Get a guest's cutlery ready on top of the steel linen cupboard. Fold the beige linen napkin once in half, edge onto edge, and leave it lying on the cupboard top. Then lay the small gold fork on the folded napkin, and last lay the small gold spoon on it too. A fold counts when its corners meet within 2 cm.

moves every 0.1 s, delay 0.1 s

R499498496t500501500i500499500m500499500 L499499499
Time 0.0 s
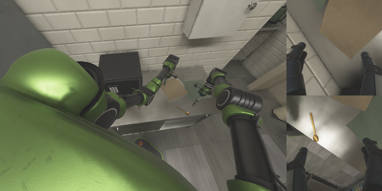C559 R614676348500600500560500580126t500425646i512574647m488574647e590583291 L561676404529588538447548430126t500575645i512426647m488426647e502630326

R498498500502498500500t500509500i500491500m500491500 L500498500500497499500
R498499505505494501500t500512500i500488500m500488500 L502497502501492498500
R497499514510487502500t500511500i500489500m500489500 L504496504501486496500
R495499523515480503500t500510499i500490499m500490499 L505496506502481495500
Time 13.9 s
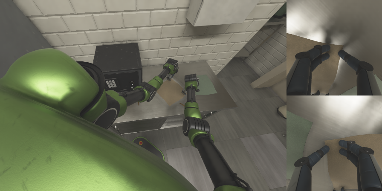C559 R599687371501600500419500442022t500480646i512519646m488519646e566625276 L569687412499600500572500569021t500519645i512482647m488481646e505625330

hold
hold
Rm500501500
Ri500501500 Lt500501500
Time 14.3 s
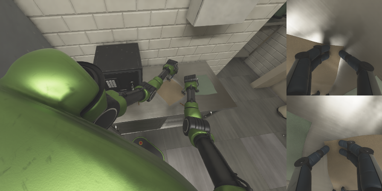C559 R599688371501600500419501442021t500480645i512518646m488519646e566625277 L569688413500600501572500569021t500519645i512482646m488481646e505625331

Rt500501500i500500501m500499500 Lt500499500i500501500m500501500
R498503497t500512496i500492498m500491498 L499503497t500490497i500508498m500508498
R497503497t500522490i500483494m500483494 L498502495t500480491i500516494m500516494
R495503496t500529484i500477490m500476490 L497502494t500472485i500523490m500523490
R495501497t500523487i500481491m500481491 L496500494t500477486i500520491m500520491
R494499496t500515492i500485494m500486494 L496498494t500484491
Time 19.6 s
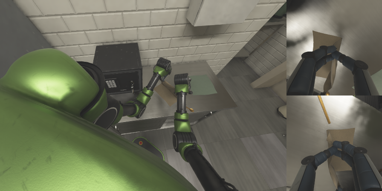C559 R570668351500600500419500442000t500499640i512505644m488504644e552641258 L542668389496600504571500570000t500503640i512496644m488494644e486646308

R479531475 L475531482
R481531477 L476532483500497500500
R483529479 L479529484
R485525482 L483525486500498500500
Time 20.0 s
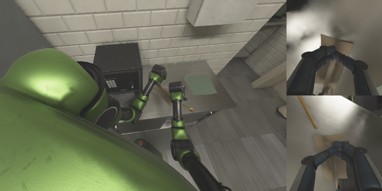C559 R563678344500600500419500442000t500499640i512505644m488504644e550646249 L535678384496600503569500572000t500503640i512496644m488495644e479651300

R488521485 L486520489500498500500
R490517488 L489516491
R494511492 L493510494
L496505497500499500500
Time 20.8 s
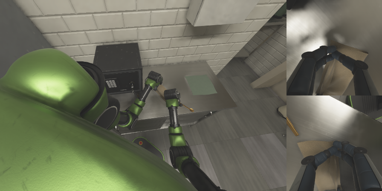C559 R559686339500600500419500442000t500499640i512505644m488504644e549648244 L530686381496600503567501574000t500503640i512496644m488495644e476652295

R500498498 L499498499
R499497498501500500500 L496497500500499499500
R497497498 L494496500
R496498498 L493498501499499499500
R496500498t500515491i500484492m500485492 L494499500499499499500t500483490i500515492m500516492
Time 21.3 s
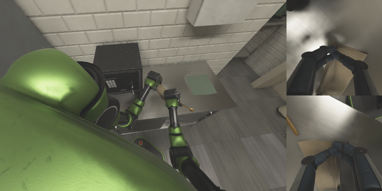C559 R558685339500600501419500442000t500499640i512505644m488504644e549648244 L528685381497600503567500574000t500503640i512496644m488495644e475653295

R497501497t500503498i500494497m500496497 L495501499t500495498i500504498m500505498
R497502496t500489504i500507501m500508502 L495501498500499499500t500510504i500492502m500493502
R496501495t500483505i500511502m500513502 L494501496t500515505i500488503m500489502
R493500493t500482506i500513502m500514503 L493500494500499499500t500517505i500486503m500488502
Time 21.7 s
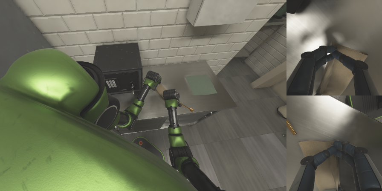C559 R557685339500600501419500442000t500495641i512508645m488506644e549648244 L527686381498600502566500575000t500506642i512493644m488492645e475653294

R491500492t500489503i500508502m500509502 L491499492t500510503i500491502m500492502
R489500491t500497501i500503501m500503501 L489499491499498499500t500503501i500497501m500497501
R488499490 L488499490
R487499490 L487499490499498499500i500501500
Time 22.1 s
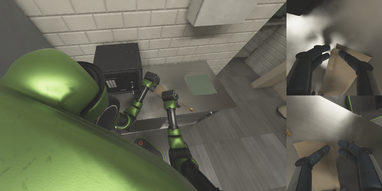C559 R554686336500600501419500442019t500481646i512517647m488517647e548649242 L523686379499600501565500576019t500519646i512483647m488482647e473654291

R487499490 L488499490499498499500
R490495492 L490495491
R494486494 L494486494500500500500
R501474499 L501474499500501501500
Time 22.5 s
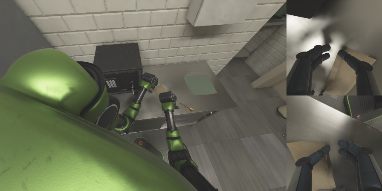C559 R550684334500600501419500442018t500482646i512517647m488517647e547650240 L520684376500600500564500577018t500518646i512483647m488483647e471654289

R509462505 L509462505501503502500
R515460510 L515459509502503502500
R518466512 L518465511502503502500
R516477510 L516476509501502502500
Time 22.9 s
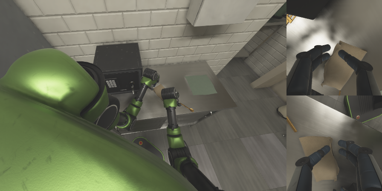C559 R554673336500600501419500442018t500482646i512517647m488517647e548648245 L523673378498600502566500575018t500518646i512483647m488483647e475653295

R510487505 L510487505
hold
L501497500501501500500
L500498499
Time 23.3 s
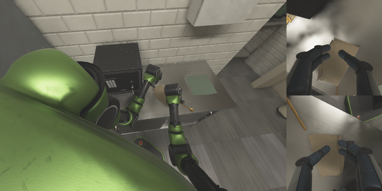C559 R556670338500600500419500442018t500482646i512517647m488517647e548647247 L526670380497600502567501574018t500518646i512483647m488483647e477652298

R500499499
L500499499500500500500
hold
hold
R501500499
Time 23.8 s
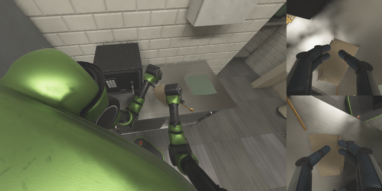C559 R556670338500600500419500442018t500482646i512517647m488517647e548647247 L526670380497600503567500574018t500518646i512483647m488483647e477652298

hold
hold
R500499499
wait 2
R497505497501499499500t500498500i500502500m500502500 L498506497501499499500t500502500i500498500m500498500
R494512495501499498500 L495513495502500498500
R490522491502500496500 L492522493504503499500
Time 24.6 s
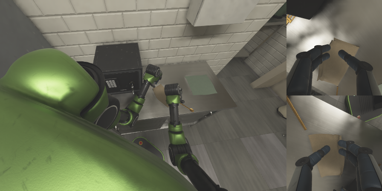C559 R556670338500600501419500442018t500482646i512517647m488517647e548647247 L526670380497600503567500574019t500519646i512483647m488482647e477652298

R487529489503500495500 L491527492507507501500
R488530490 L492529492507507502500
R491527493 L494526494506506502500
R495521496501500499500 L497522496
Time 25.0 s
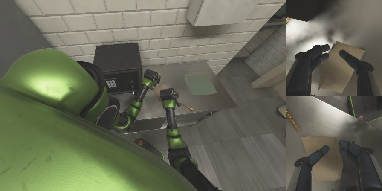C559 R553678336505600503419505441022t500480646i512519647m488519647e547649242 L523678378497600508570496571022t500520646i512481647m488481647e473654291

R498518497 L499518498
R500516498 L500516498
R500514498 L500514498
R500509499
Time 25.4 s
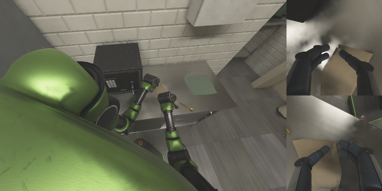C559 R552686335506600503419506441022t500480646i512519647m488519647e547650239 L522685378497599511573495569022t500520646i512481647m488481647e470654287

hold
L500501499
hold
hold
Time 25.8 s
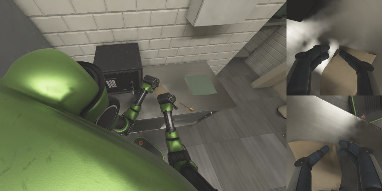C559 R552687335505600504419507441022t500480646i512519647m488519647e547650239 L522687378497599511573495569022t500520646i512481647m488481647e470654287

Rt500503500i500497500m500497500 L501500500t500497500i500503500m500503500
R501500500t500506498i500495498m500495498 L502500501t500494498i500505498m500504499
R502500501t500516494i500487496m500488496 L503501501t500484493i500513495m500512496
Rt500519491i500485494m500485494 L504500502t500481491i500515494m500515494
R502499501t500499502i500500502m500500502 L504499501t500478489i500518493m500518493
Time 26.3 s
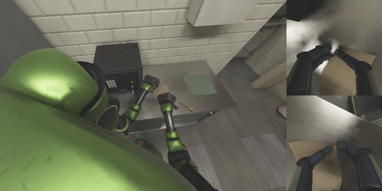C559 R552688336505600504419507441000t500493641i512509644m488509643e547650239 L523688378497599511573495569000t500507641i512492643m488490644e471654287

R502499501t500495505i500501503m500502503 L503498501t500481489i500517492m500517492
R502499501t500490505i500502503m500502503 L503499501t500483490i500515493m500516493
R502499501i500497501m500497501 L503499501i500515493
Ri500495500m500496500
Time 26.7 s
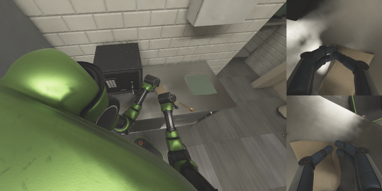C559 R553687336505600504419507441007t500486645i512510646m488510646e547650240 L524687379497599511573495569000t500503639i512495642m488494643e471654288

Ri500495500m500495500 Lt500483491
Ri500495500m500495500 Lm500516493
Ri500495500m500495500 Li500515493
Ri500495500m500495500 Lt500483490m500517492
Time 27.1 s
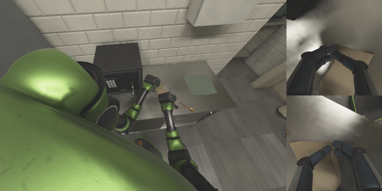C559 R553687336505600504419507441003t500485645i512505647m488506647e547650240 L524687379497599511573495569000t500502640i512496643m488493643e471654288

Rt500501500i500497500 Lt500482489i500516491m500518491
Rt500514494i500490495m500491495 Li500517491
Rt500525487i500482489m500483489
Rt500530482i500478486m500478486
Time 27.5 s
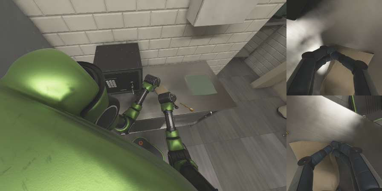C559 R553687336505600504419507441000t500490643i512499645m488501645e547650240 L524687379497599511573495569000t500502640i512496643m488494644e471654288

Rt500527484
Rt500525485m500479488
Ri500481488
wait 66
R501495501 L502494500499499500500
R503490503499500501500 L504489500498498500500
R505485505499500502500 L507485502497498500500
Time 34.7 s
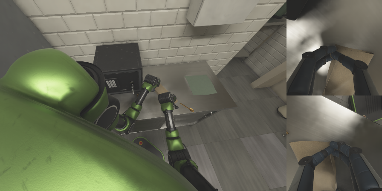C559 R553687337505600504419507441000t500491643i512498644m488500645e547650241 L525687379497599511572495569000t500502639i512496644m488494644e472654289

R506482505498500503500 L508483503497498500500m500518491
R507482505498500503500 L509482504497497500500
R507481506498500503500 L509482503496497500500
R507483505498500503500 L508482504497497500500
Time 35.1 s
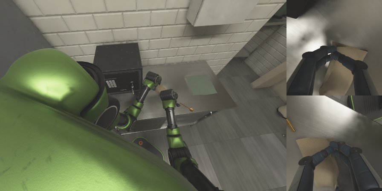C559 R555682339502600502419503441000t500491643i512498644m488500645e548648245 L527682381496600507570497571000t500502639i512497644m488494644e475653294

R507484505 L508484503497498500500
R505489503 L505488502
L503493500
hold
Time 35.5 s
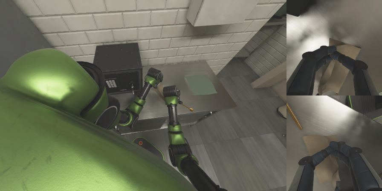C559 R556678340500600500419500441000t500491643i512498644m488500645e548647247 L529678382496600504569499573000t500502639i512497644m488494644e477652297

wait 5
L501499499
hold
L501499499
hold
hold
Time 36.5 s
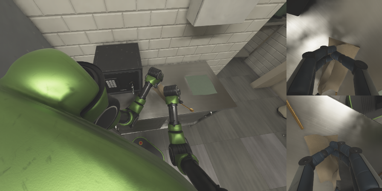C559 R557677341500600500419500441000t500492643i512498644m488500645e548647248 L530677382496600504569500573000t500502639i512497644m488494644e477652298

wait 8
R501498499 L501499499
R505494502 L504494502
R510488506 L508489505499499500500
R516483510500500501500 L514484509500500500500
R520481513 L518482512500501501500
